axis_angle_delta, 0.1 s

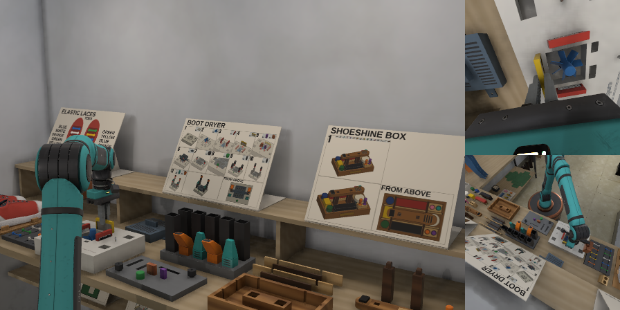R 782 267 880, 0 0 -100, -95 32 0, 9. Camera -790 -626 1461, 95 25 -19, 26 -97 0

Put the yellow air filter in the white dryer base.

position: 0.0 0.0 -1.2; gripper: 0.0
